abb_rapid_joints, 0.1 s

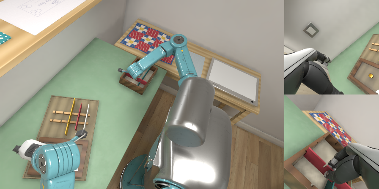R joints 120 66 -124 127 69 -109 154, 395 -411 883, -1 -7 -100, -8 -99 7, 0, tips 15 39 124, 20 54 125, 4 53 125. L joints 101 46 -41 109 71 -115 48, 504 260 1156, 0 0 -100, -100 0 0, 96, tips 15 12 123, 21 -106 124, 4 -106 125. Torso joints 230. Base. Camera 273 341 1779, 4 -58 -81, -92 -33 19
T_ROB_R: MoveAbsJ [120.3,65.9,-124.4,127.1,68.6,-109.0,154.0], vmax, fine, tool0;
T_ROB_R: g_MoveTo 0.0;
T_ROB_R: Set_thumb [14.7,39.3,124.0];
T_ROB_R: Set_index [20.5,53.9,124.9];
T_ROB_R: Set_middle [3.9,53.5,125.2];
T_ROB_L: MoveAbsJ [100.9,46.3,-41.4,109.0,70.9,-115.2,47.5], vmax, fine, tool0;
T_ROB_L: g_MoveTo 96.0;
T_ROB_L: Set_thumb [15.2,12.0,123.1];
T_ROB_L: Set_index [21.2,-105.7,124.2];
T_ROB_L: Set_middle [4.1,-106.2,125.3];
Set_torso [229.8];
Set_base [0.0,0.0,0.0];

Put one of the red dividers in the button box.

T_ROB_R: MoveAbsJ [120.0,65.9,-124.4,126.9,68.7,-108.8,154.1], vmax, fine, tool0;
T_ROB_R: Set_thumb [14.4,48.3,121.0];
T_ROB_R: Set_index [20.7,48.8,122.7];
T_ROB_R: Set_middle [4.2,49.5,123.4];
Set_base [0.0,-0.2,0.0];
